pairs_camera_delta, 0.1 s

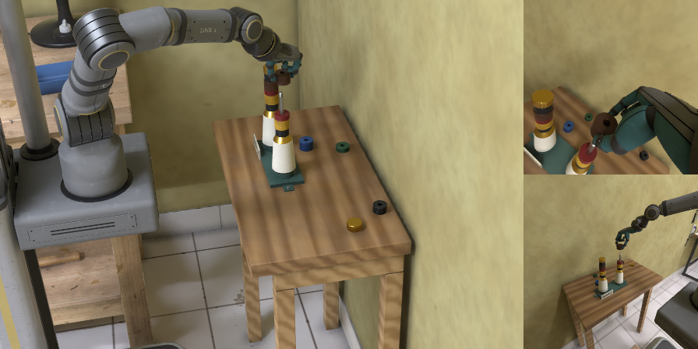R 46 -214 1880, -7 58 81, 95 -21 23, 17, tips 13 19 104, 14 59 105, 6 38 53. Base. Camera 1129, -5 -83 -55

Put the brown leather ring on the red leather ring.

position x=-4 y=+10 z=+5 rotation rx=+0.0 ry=+0.8 rz=+0.8 grip=-15 thumb thumb_x=+1 thumb_y=+15 thumb_z=-4 index index_x=+1 index_y=-14 index_z=-4 middle middle_x=+0 middle_y=+0 middle_z=+0 | base forward=+0 left=+0 turn_left=+0.0
